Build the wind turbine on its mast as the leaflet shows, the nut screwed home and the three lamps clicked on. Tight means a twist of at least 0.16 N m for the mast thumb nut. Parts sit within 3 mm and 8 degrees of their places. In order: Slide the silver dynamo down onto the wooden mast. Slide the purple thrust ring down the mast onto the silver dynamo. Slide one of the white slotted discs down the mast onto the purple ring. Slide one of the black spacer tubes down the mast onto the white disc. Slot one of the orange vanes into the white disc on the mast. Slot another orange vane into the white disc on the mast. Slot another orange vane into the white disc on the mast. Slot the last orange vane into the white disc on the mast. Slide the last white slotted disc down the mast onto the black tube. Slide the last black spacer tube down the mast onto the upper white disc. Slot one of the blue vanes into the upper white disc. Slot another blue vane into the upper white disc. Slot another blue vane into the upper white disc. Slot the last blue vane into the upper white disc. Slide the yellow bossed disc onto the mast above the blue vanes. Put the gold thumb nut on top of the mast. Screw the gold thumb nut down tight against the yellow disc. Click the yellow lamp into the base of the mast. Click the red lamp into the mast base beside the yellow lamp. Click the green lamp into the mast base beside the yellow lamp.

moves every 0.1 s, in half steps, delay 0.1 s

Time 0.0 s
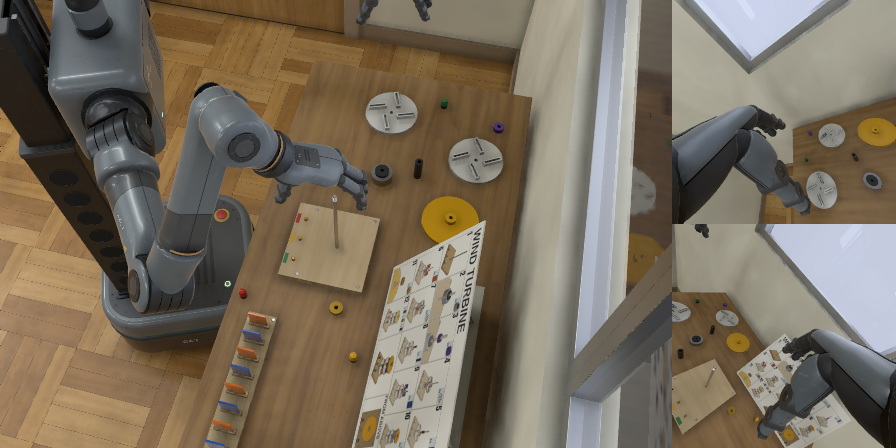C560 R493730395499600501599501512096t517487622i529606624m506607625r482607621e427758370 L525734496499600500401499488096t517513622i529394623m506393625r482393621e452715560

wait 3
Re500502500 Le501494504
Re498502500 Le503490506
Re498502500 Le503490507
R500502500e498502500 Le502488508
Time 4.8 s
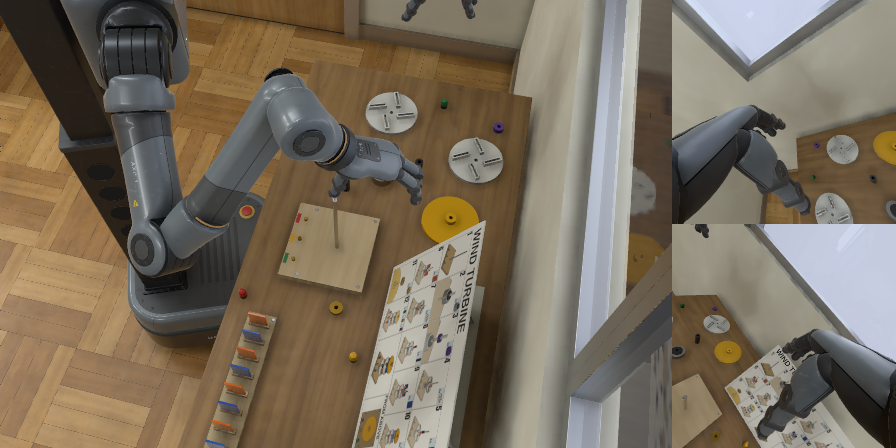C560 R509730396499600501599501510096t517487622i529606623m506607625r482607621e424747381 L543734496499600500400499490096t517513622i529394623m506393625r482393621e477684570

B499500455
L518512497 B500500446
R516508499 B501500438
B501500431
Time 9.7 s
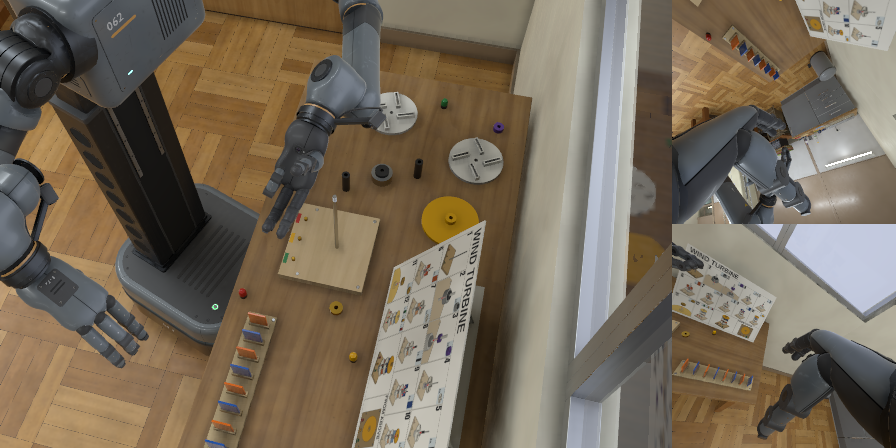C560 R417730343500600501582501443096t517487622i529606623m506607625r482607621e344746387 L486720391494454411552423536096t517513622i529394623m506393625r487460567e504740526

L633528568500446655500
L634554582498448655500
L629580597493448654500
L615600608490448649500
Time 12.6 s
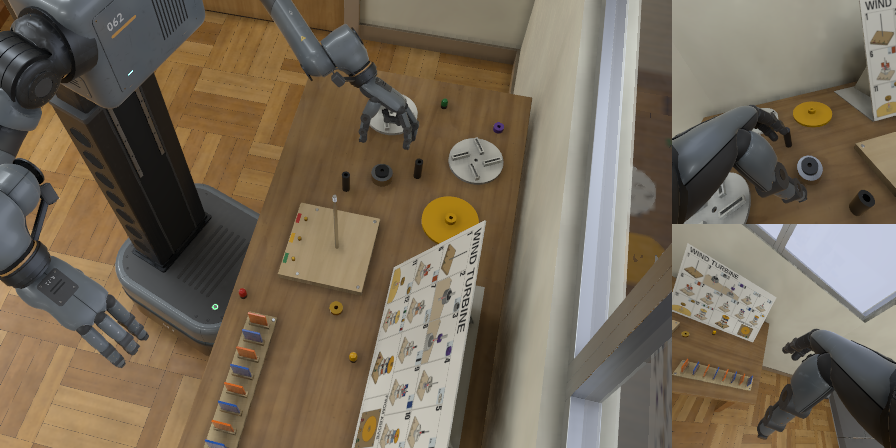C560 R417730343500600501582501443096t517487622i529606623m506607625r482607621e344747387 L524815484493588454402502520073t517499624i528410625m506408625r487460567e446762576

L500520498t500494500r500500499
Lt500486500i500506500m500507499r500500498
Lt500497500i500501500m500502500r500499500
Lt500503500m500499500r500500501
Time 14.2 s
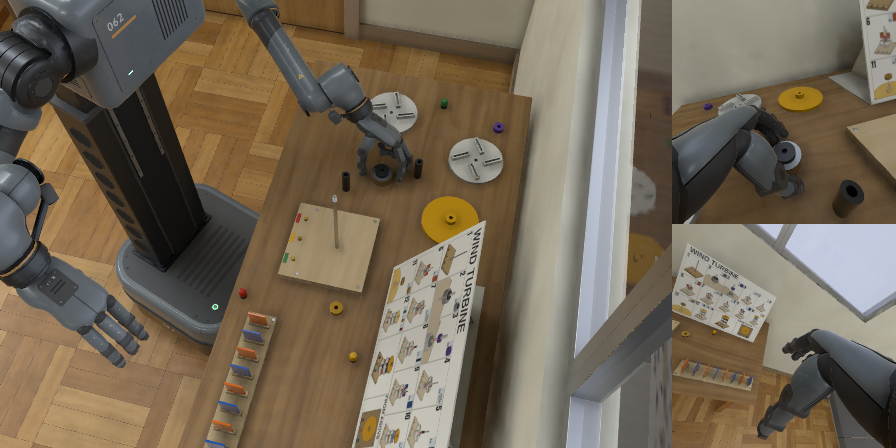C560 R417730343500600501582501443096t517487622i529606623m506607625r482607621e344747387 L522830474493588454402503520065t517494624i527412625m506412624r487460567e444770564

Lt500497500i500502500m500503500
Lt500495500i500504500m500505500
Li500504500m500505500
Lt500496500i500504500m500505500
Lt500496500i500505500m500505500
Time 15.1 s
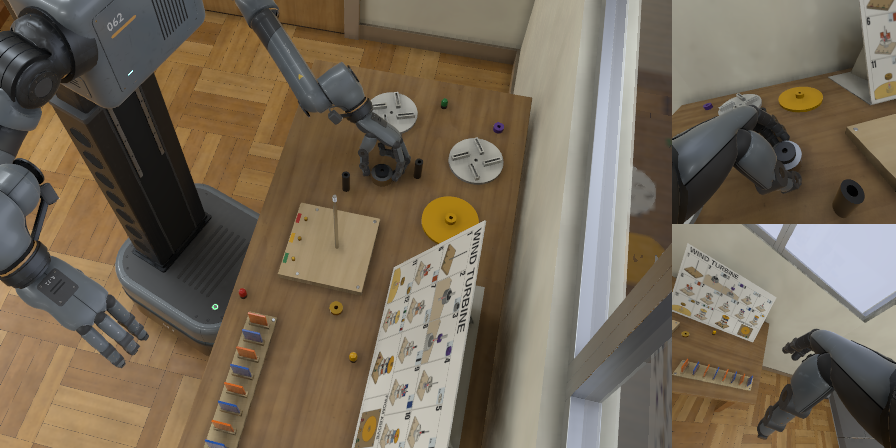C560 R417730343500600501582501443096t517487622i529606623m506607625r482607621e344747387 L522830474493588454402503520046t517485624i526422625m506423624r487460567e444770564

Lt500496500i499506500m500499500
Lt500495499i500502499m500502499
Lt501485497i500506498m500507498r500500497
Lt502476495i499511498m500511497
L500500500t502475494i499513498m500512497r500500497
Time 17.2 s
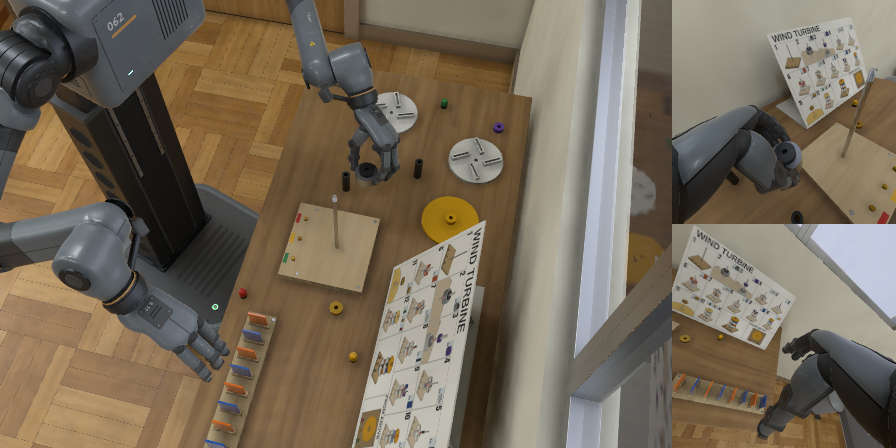C560 R445760346500600501585501448096t517487622i529606623m506607625r482607621e346748387 L513798452471589464424502565040t516482623i526426624m506426624r486457557e475755568

R558592527499494496500 L468414431500548500500
R555592532499492496500 L468414431498546502500
R552590537500492498500 L469416433498546502500
R548586539498492498500 L469416433500546500500t504473493
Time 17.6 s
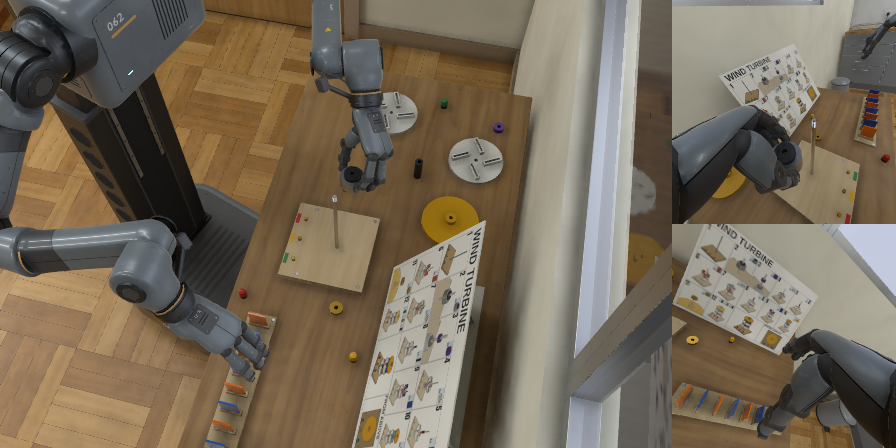C560 R457780353501600501588500453096t517487622i529606623m506607625r482607621e351754390 L506781438460588476451501587040t516482623i526426624m506426624r486457557e493746557

R543576541497492496500 L472424438500542500500
R534564538499492496500 L476438448500536502500
R524546530500492498500 L483476465500524502500
R516528521 L490508482498512500500
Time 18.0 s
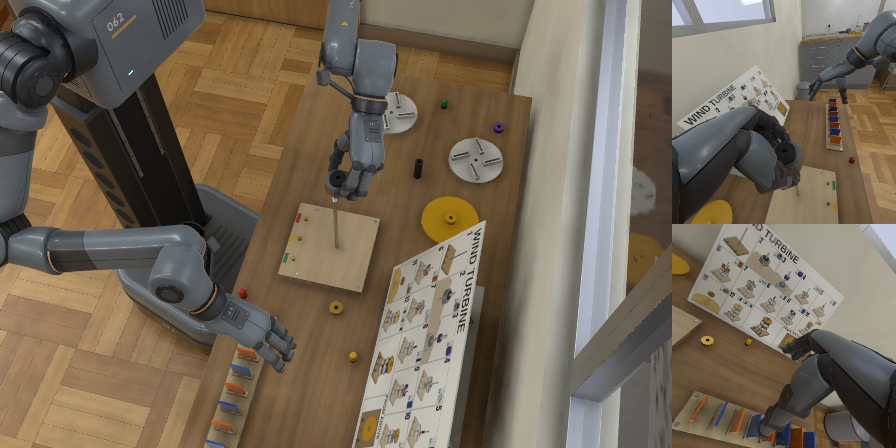C560 R464794360502600500591498458096t517487622i529606623m506607625r482607621e355759394 L501769427455588488475501597040t517482623i526425624m506426624r486457557e502741544

R509514513 L495514493498504500500
hold
R498498502
hold
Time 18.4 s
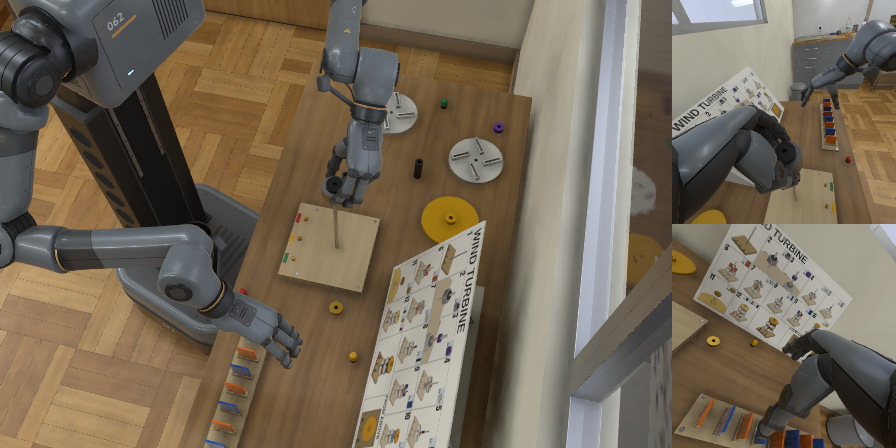C560 R466796362502600500591498458096t517487622i529606623m506607625r482607621e356760395 L500771426454588488477501597040t517482623i526425624m506426624r486457557e501742543

L500500500
L500504500501500496500
L498510500502500491500
R500500500 L498512500
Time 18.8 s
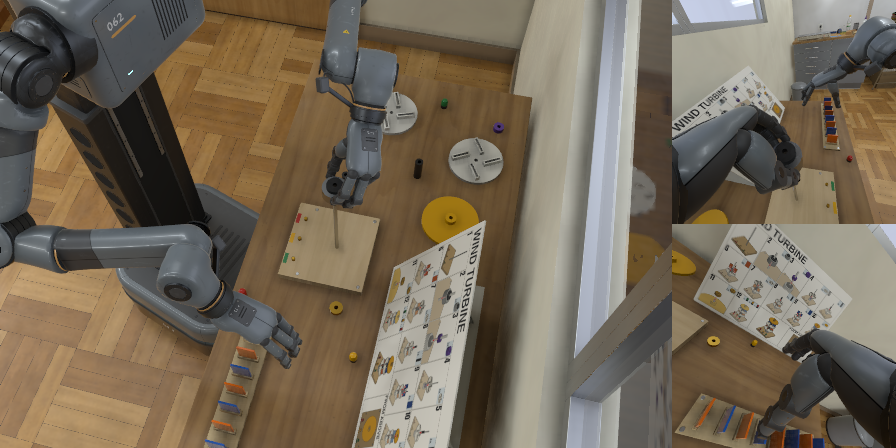C560 R466796362502600500591498458096t517487622i529606623m506607625r482607621e356760395 L500772426457590489477501597040t517482623i526425624m506426624r486457557e501742543

L498512500
L500508502
L502502502
L502500502
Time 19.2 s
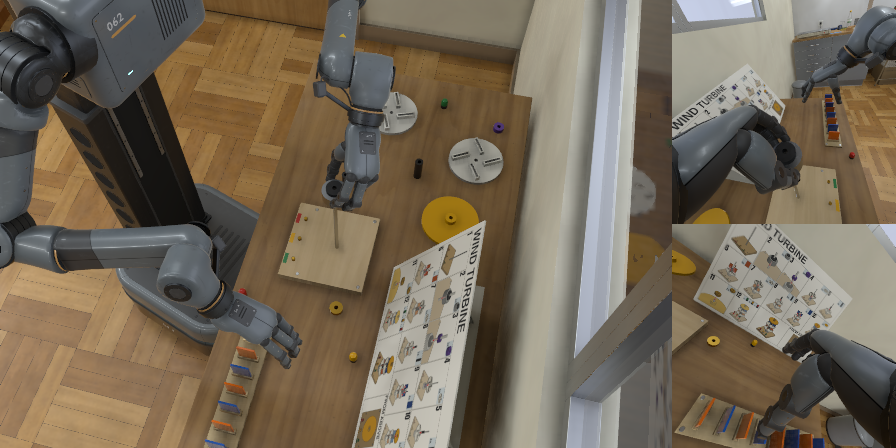C560 R466796362502600500591498458096t517487622i529606623m506607625r482607621e356760395 L500774426458590489477501597040t517482623i526425624m506426624r486457557e501743543

L498500502
L496500501
L496500501
L496500499
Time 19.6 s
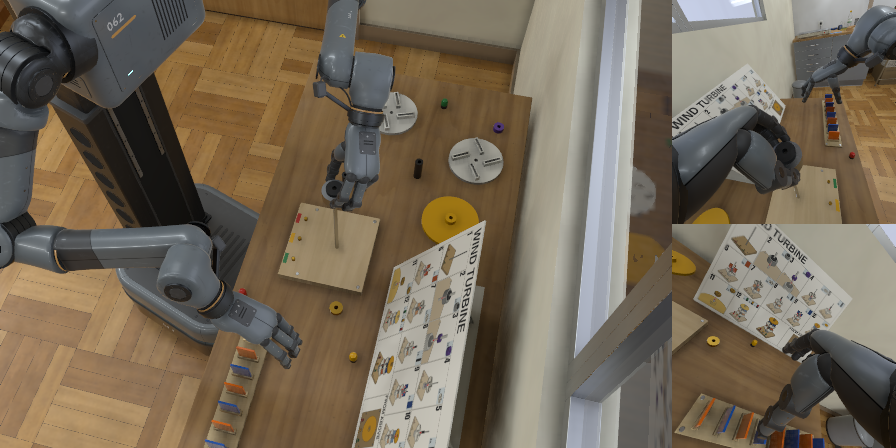C560 R466796362502600500591498458096t517487622i529606623m506607625r482607621e356760395 L500774426458590489477501597040t517482623i526425624m506426624r486457557e501743543

L497500496
hold
L500500498
L500504500
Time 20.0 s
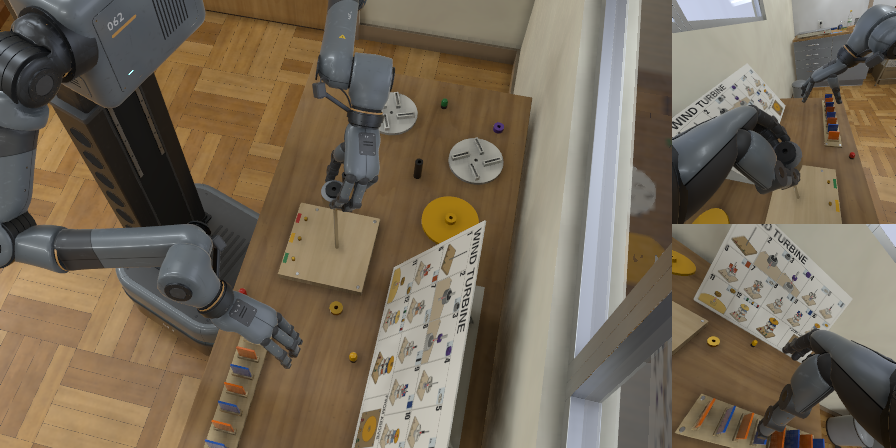C560 R466796362502600500591498458096t517487622i529606623m506607625r482607621e356760395 L500775426458590489477501597040t517482623i526425624m506426624r486457557e501743542

L500508500
hold
hold
hold
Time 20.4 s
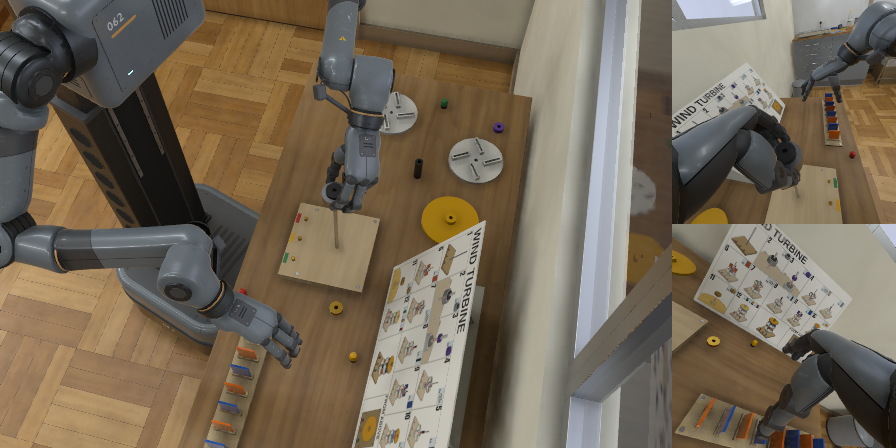C560 R466796362502600500591498458096t517487622i529606623m506607625r482607621e356760395 L500776426458590489477501597040t517482623i526425624m506426624r486457557e501743542

L498514500
L498532500
L498550500
L498562500
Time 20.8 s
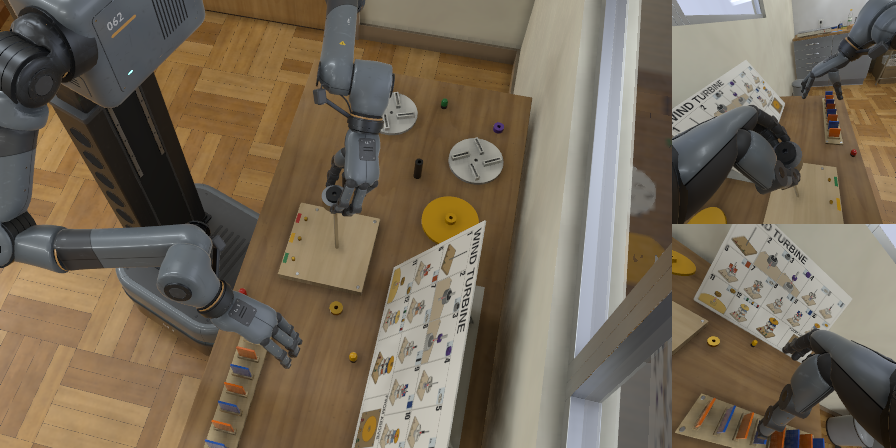C560 R466796362502600500591498458096t517487622i529606623m506607625r482607621e356760395 L500782426458590489477501597040t517482623i526425624m506426624r486457557e499746543

L498574500
L498586500
L498592502
L498594502
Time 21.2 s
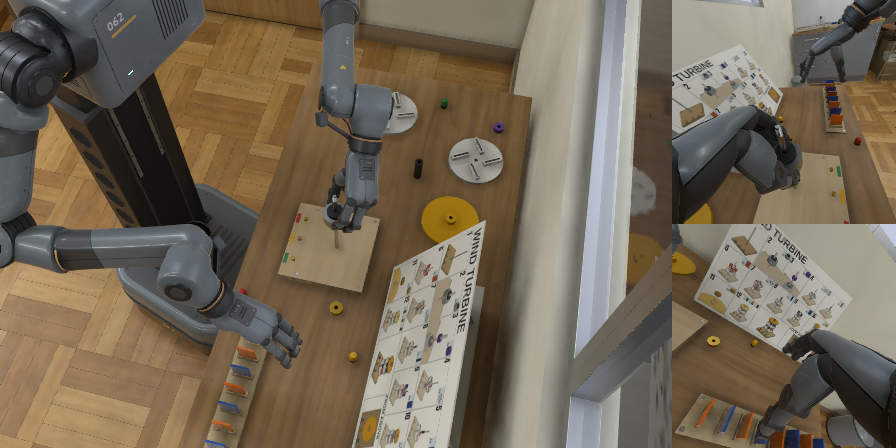C560 R466796362502600500591498458096t517487622i529606623m506607625r482607621e356760395 L500800426458590489477501597040t517482623i526425624m506426624r486457557e495751542

L500594502
L498588502
L498576500
L498560500
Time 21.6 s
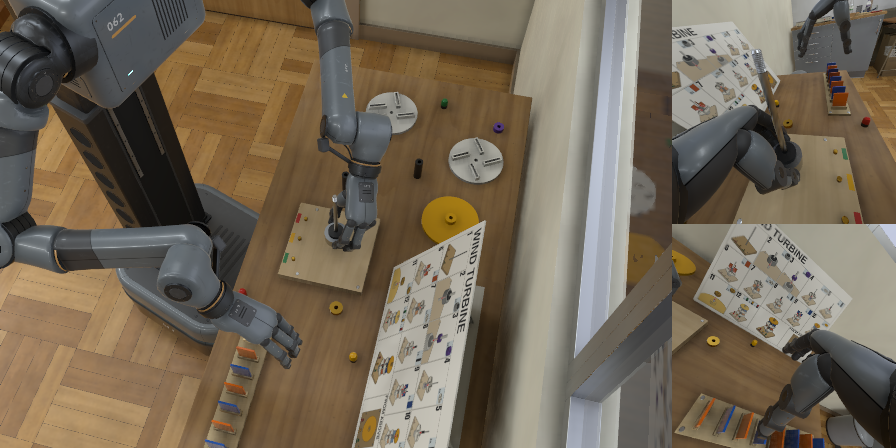C560 R466796362502600500591498458096t517487622i529606623m506607625r482607621e356760395 L500818426458590489477501597040t517482623i526425624m506426624r486457557e491756538

L498542500
L498528500t502480496i499510498m500510497
L498514500t500493499i500504499m500503499
L498506500t500501500i500499500m500499500
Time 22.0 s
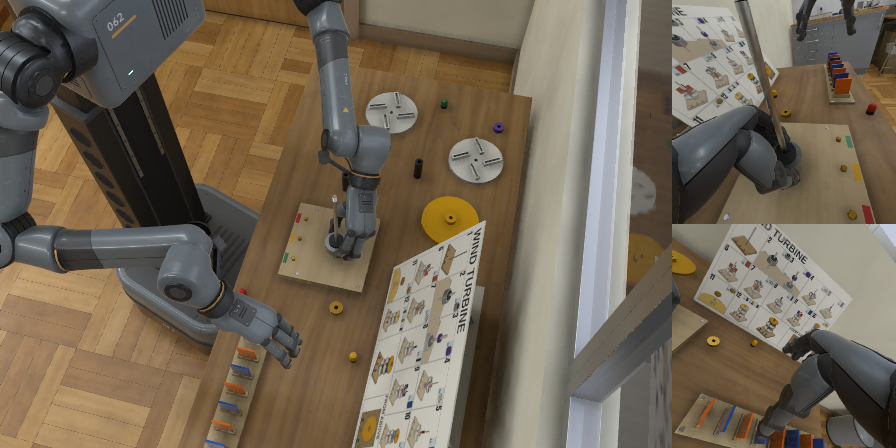C560 R466796362502600500591498458096t517487622i529606623m506607625r482607621e356760395 L500825426458590489477501597041t517482623i526425624m506426624r486457557e490758536

Lt500501500i500499500m500499500
Lt501501500i500498500m500498500
Lt501502500i500498500m500498500
L500500500t501506500i501494500m500495500r500501502
Lt500509500i501491500m500490500r500501505
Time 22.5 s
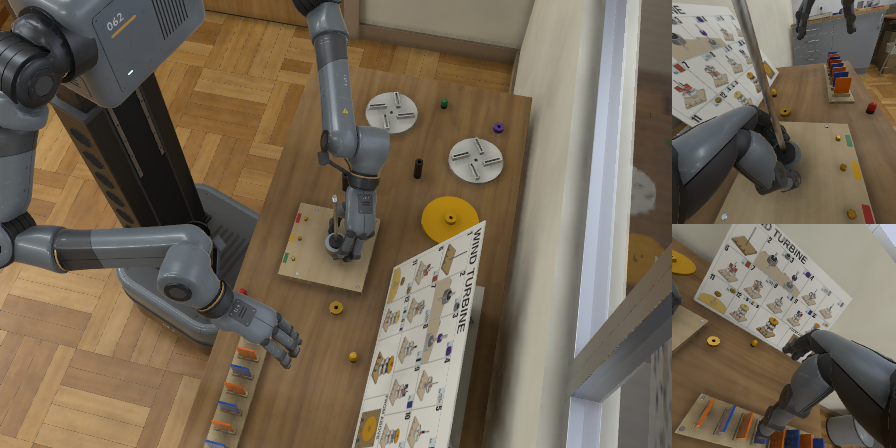C560 R466796362502600500591498458096t517487622i529606623m506607625r482607621e356760395 L500825426458590489477501597048t517486624i526421624m506422624r486458557e489758536

Li501493500m500492500r500502506
Lt499503500r500502506
L502498500m500499500r500501505
L511484502
